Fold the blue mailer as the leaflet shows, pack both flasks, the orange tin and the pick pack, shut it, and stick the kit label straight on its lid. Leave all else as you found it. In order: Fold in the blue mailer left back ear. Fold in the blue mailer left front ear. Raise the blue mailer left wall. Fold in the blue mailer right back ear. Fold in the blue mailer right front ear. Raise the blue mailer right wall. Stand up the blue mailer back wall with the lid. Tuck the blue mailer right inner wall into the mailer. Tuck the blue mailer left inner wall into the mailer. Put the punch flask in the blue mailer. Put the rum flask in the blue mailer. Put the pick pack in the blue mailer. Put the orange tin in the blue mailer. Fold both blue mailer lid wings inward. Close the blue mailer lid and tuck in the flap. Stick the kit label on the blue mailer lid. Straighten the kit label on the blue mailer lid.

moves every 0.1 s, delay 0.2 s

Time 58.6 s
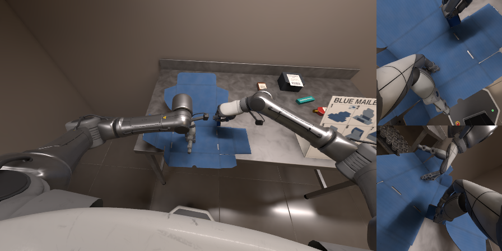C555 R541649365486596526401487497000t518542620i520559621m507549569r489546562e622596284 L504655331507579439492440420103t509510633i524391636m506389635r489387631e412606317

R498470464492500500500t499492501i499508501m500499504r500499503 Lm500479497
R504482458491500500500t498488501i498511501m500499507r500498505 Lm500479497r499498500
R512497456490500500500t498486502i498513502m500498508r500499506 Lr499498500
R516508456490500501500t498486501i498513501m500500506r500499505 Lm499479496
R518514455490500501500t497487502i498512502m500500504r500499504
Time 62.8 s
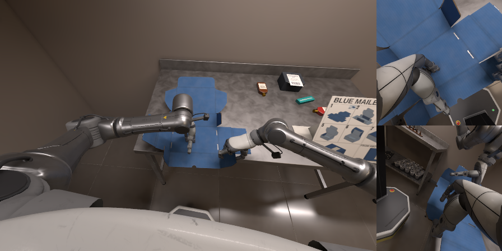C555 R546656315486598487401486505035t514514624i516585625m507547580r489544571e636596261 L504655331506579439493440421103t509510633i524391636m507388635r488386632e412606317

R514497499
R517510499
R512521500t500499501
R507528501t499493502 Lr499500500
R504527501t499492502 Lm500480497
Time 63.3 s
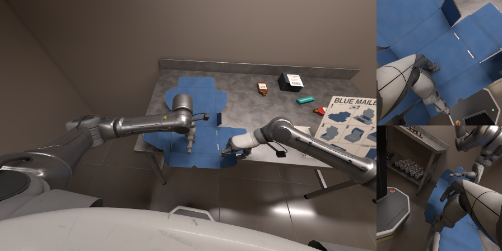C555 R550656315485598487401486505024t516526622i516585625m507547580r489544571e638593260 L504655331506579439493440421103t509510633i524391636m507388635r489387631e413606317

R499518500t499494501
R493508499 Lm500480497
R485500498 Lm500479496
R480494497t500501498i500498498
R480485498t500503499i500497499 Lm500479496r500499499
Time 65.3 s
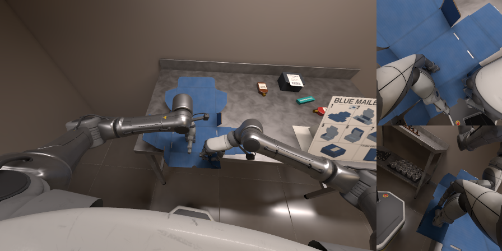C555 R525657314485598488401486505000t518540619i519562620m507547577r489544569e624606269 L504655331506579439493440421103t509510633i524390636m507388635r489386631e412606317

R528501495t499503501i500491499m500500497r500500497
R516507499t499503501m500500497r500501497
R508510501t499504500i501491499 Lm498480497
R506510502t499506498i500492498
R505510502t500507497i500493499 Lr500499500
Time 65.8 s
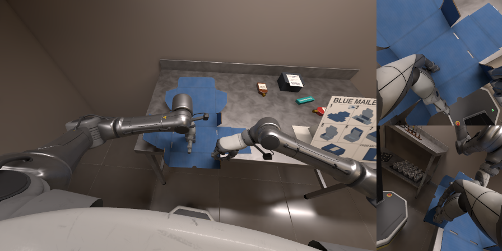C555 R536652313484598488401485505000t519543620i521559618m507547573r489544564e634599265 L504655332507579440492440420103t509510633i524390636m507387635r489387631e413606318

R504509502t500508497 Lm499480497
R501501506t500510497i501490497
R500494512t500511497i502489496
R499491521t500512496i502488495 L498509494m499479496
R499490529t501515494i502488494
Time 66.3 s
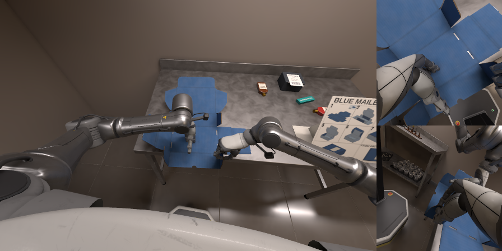C555 R538652314485598487401486505000t518542620i520558620m507547572r489545564e634598263 L504655331507579439492440421103t509510633i525390636m506389635r489388631e412606317

R500493536t501517494i502487494m500501499r500501499
R500499538t502518492i502487493 L498510496
R500506538t502519492i500485493 Lm500481497
R501512535t502519491i501484492
R501515530t502521490i503484491m500500499r500500499
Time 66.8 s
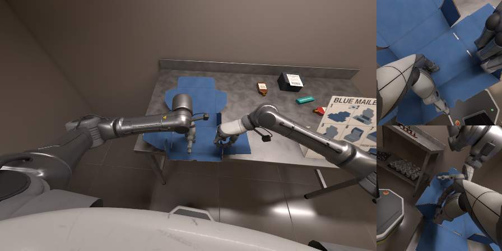C555 R538649329485598487401486506000t518542621i521557620m507548571r489546563e630595274 L504655331507579439492440421103t509510633i525390636m506387635r489387631e412606317

R500517523t503521490i504483490 Lm500481497
R499512513t503522489i504482489
Rt503522489m500500499
R500502501t503523488i504481488
Rt503524488r500500499 Lr499499500
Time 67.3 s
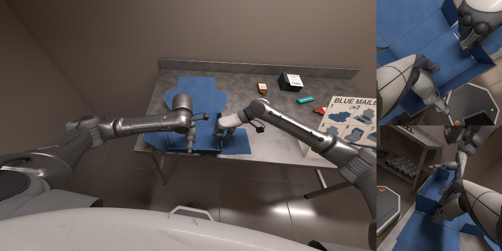C555 R538655340486598486401486506000t518542622i520557620m507548570r489546562e623597281 L504655331507579439492439421103t509510633i525390636m506388635r489387631e412606317

Rt503524487i505480487
Rt503525487i505479486m500500499r500501499 L498510495495501500500m500481498
Rt503525486 L496511493498505499500
Rt503526486i505478485 L495512491502509499500m500482498
Rt503526486m500501499r500500499 L494513490504512499500
Rt503526486 L493513491504512499500m499481497
Rt503526486 L493513491503512499500
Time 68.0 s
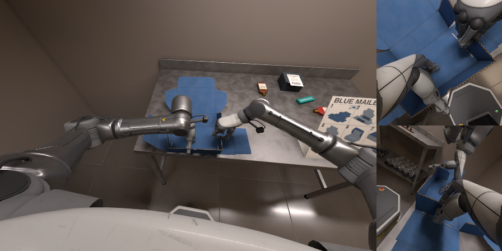C555 R539655340486598487401486506000t518542622i520557621m507548568r489547561e623597281 L503655330503582443487444418103t509510633i525390636m507388636r488387631e411606316

Rt503526486 L493513492503513499500
Rt503526486 L492513495501515499500m499481496
Rt503526486 L491512497498517499500
Rt503526486 L490511498497518500500
Rt503526486 L490511500497518500500m500480497
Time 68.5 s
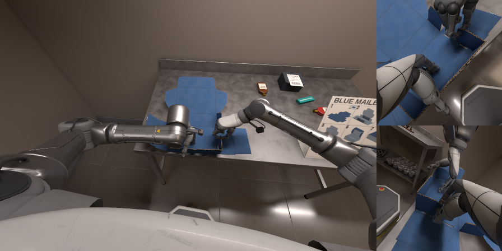C555 R539655341486598487401486506000t518542622i520557621m507549568r489546560e623597281 L501657329494590457466458416103t509510633i525390636m506388635r488386631e407606315

Rt503526486 L491511500497518500500m500481497
Rt502520490i504483489 L491511501497518501500
R500500500t500507497i501494497 L491511501497518501500e496487508
R500498500t500499500i500500501 L492511501497517501500
R500496500i500501500 L493510501496511502500m502480497
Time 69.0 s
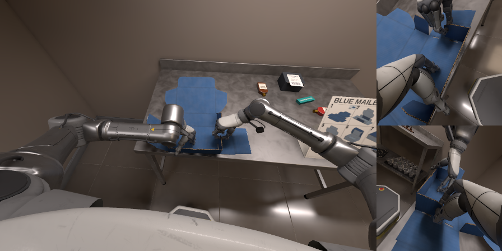C555 R539655341486598487401487506000t518542622i520557621m507549568r489546560e623597281 L497658330483592465440462429103t509510633i525390636m506388635r488386631e402601316

R499492500t500499500 L495510501
R496478501i500501499 Lt501494502m503481497
R494463502t500497500i500503500 Lt501494502
R503461503t499493500i499508501m500499504r500499503 Lt501493502m503480497
R517469503t498490500i498512502m500498507r500499506
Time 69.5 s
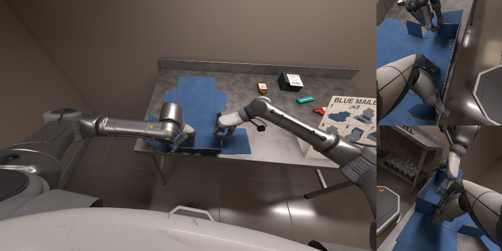C555 R538650341485598487401486505000t518540622i520558621m507549568r489546560e624596281 L495658330478592468431462438103t508514632i525390636m506388635r488386631e400597318

R533486503t498489500i498514502m500498508r500499506e516483493 Lt501494502
R543500503t498488500i498513501m499499507r500499506 Lt501494502
R547509503t498488500i498512501m499500505r500499505
R546512503t498490502i499510502m500500504r500499504
R542520503
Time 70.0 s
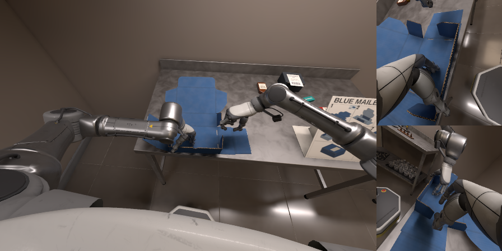C555 R550638342485598488401486505017t516527622i518575623m507547576r489545567e631587279 L495658331478592468431462439103t508512632i525390636m506388635r488386631e400597318

R537527505r500499501 Lt501492502
R533534505
R528534505r500500501
R516522503
R505508502
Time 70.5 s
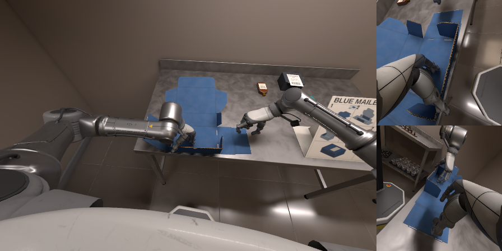C555 R571650344485598487401485505032t514517624i517584625m507547580r489543571e634589274 L495658331478592468431462439103t509510633i525390636m507388635r488386631e400597318

hold
hold
R497513499 Lt501494501m502479496
R495526499
R495527499 Lt501494501
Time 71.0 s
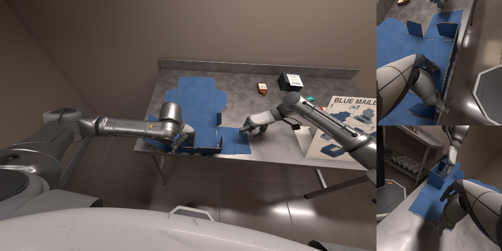C555 R575656345485598487401486505032t514517624i517584625m507547580r489544572e633591273 L495658331478592468431462439103t509509633i525390636m507388635r488386631e400597318

R495519500 Lt501496501
R494510500e496502503 Lt500498501
R492503500 Lt500499500
R491501500
R491501501 Lm502478495
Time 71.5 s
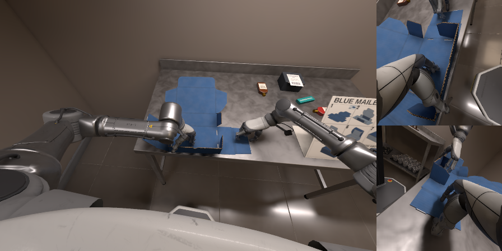C555 R573666345485598487401486505032t514517624i517584625m507547580r489544572e629596274 L495658331478592468431462439103t509508633i525390635m507388635r488386631e400597318

R492501501
R493501501
Rt501505500
R496501501t501507500
R497500501t502509500
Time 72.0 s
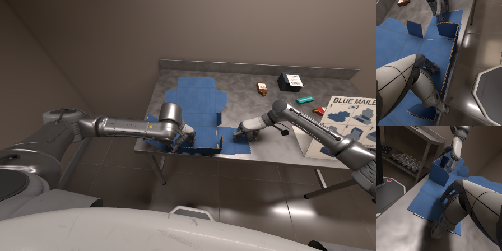C555 R570666345486598487401487506038t513511624i517584625m507547580r489544572e629596275 L494658331478592469431463438103t509508633i525390635m506388635r488386631e400597318

R497499501t502510500
R496495501t502511500
R495490501t502512500
R494485501t502514499
R492483500t503515498
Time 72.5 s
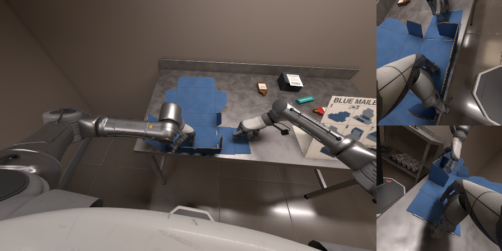C555 R569665345486598487401487506038t513511625i517584625m507547580r489544572e629595275 L494658331478592469431463439103t509508633i525390635m506388635r488386631e399597318

R489482501t503516498
R487482501t503517497
R484483501t503518497
R483486501t503517497
R486492500t503516498
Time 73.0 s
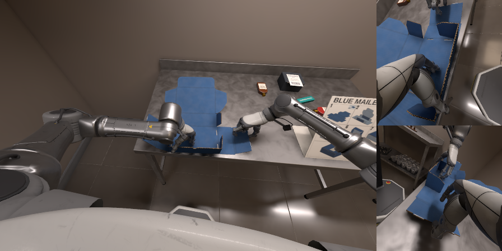C555 R567656345486598487401487506038t513511625i517584625m507547580r489544572e631592275 L494658331478592469431463439103t509508633i525390635m506388635r488386631e399597318

R492499500
R505504500
R516508499
R522521499
R523531499500500502500
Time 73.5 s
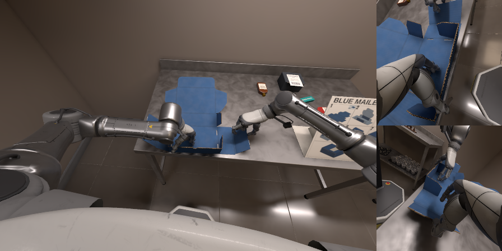C555 R567653345486598488401487506031t514518623i517584625m507547580r489544572e632591276 L494658331478592469431463439103t509508633i525389635m506388635r488386631e400597318

R516525499500501506500t499494501
R508511500500502510500t499491501
R503503501501502512500
R502502501501501513500
R502502501500502513500e494509500
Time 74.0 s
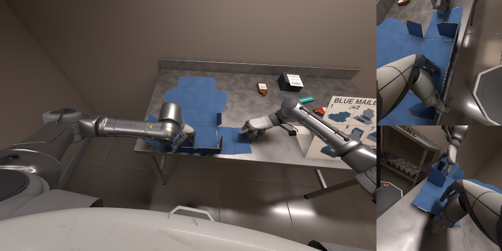C555 R575663345475596488403476507030t514520623i517584625m507547580r489544572e630596272 L494658330478592469431463439103t509508633i525389635m507388635r488386631e400597318

R502502502500502513500
R498503501500501508500
R494504500
R490503501t500499501
R488502500
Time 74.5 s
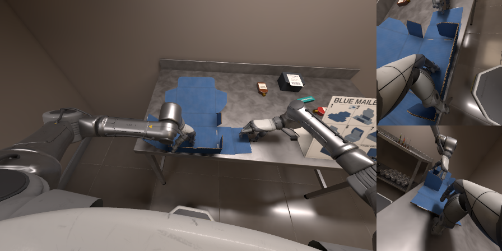C555 R574664345457590489410458509031t514518623i517584625m507547580r489544572e627601271 L494658331478592469431463439103t509508633i525389635m507388635r488386631e400597318

R489499500
R492495500t500498501 Lm502479496
R494487500
R495480500
R494475500t500501500e509489500 Lm501479496
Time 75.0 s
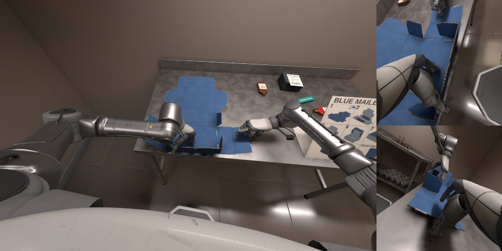C555 R570662345457590489410458509033t514516624i517584625m507547580r489544572e627601272 L495658331478592469431463439103t509508633i525389635m507388635r488386631e400597318

R491471501e509487501
R486468501e507488501
R481466501t500501499e506489503
R474467501e503490506
R467469501e500492509 Lm502479497
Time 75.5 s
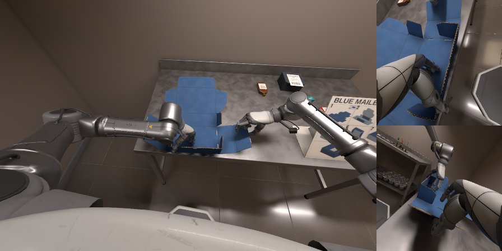C555 R565648345458590489410458509033t514516625i517584625m507547580r489544572e631596271 L494658330478592468430463439103t509508633i525389635m506388635r488386631e400597318

R461473502
R457479502
R455485502t501502500
R455490502 Lm502479496
R457496502e484505517
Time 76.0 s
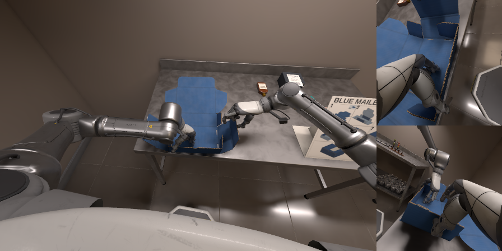C555 R546634346458590489409459509033t514516624i517584625m507547580r489544572e631592276 L495658331478592469430463439102t509508633i525389635m506388635r488386631e400597318

R461501502t500502500e485505515
R476503501
R490503501
R498503500
R503501500
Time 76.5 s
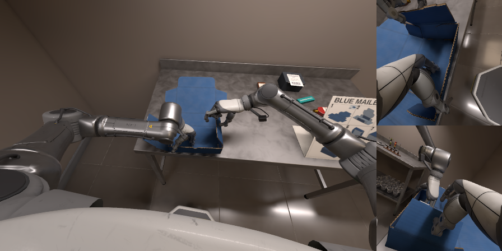C555 R528632347458590489409459509032t514518624i517584625m507547580r489544572e624594283 L495658330478592469430463439102t509508633i525389635m507388635r488386631e400597318

R520493499t500500501
R538487499 Lm502478496
R546487498
R545491498
R544493499e516488486
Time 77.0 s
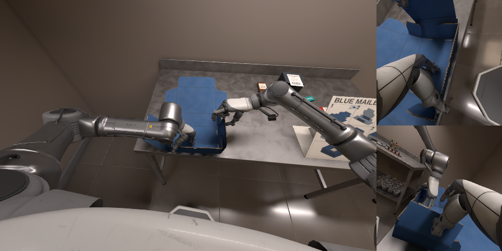C555 R538629346457590490410458509032t514517624i517584625m507547580r489544572e628592280 L495658330478592469430463439102t509508633i525389635m507388635r488386631e400597318

R542494500498500500500e514487489 L497511499496502502500m501478495
R536497501492501498500t500499500 L496511500496507502500
R529502503485503496500 L495510501495511502500
R525504505481504494500 L495510502495509502500
R524505504481504494500
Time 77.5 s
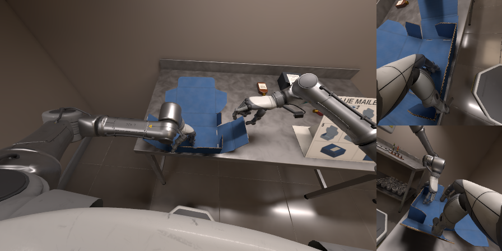C555 R559627346458589484409460513032t514517624i517584625m507547580r489544572e635587274 L494658331477593470427463442102t509508633i525389635m506388635r488386631e399597318

R524505503481504494500
R525506503481505494500 Lm502477496
R525506503481505494500
R523506503483504494500
R514503502489502496500
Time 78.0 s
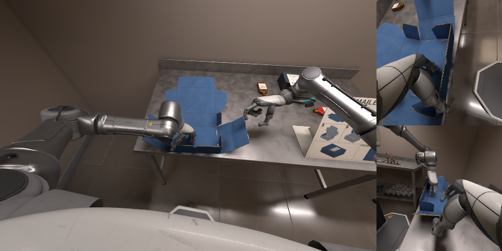C555 R573630346464583457408477533033t514517624i517584625m507547580r489544572e634582279 L494658331475592471425463446102t509507633i525389635m506389635r488386631e399595319

hold
hold
hold
hold
hold
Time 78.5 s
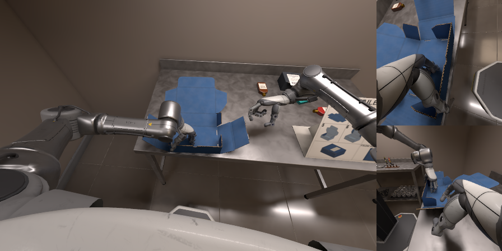C555 R578630346466578447408486538033t514517624i517584625m507547580r489544572e632580283 L494658331475592471425463446102t509507633i525389635m506389635r488386631e399595319

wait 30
Lm502477495
hold
hold
hold
hold
hold
hold
hold
hold
Lm502477496
hold
hold
hold
hold
hold
Rt500499502i500503503m499500503
Rt498493507i501511509m499503519r500498510
Rt496483509i504520510m498518540r499503533
Rt496477506i505519506m499550549r497537556
Ri506514501m501561534r498565548
Ri505508500r499558525
